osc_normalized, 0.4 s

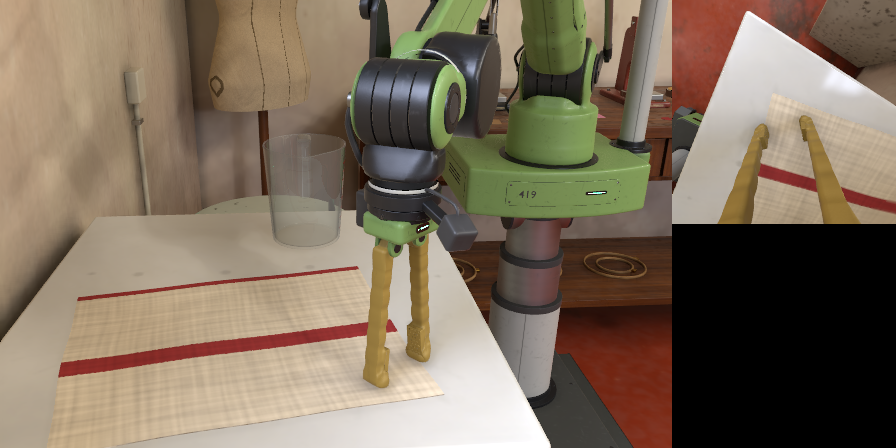R 836 -438 870, 0 0 -100, 66 -75 0, 48. Camera 1413 -533 1244, -93 5 -37, 6 100 0

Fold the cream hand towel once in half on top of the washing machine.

[0.001, 0.002, -0.014, 0.000, 0.000, 0.000, -0.01]
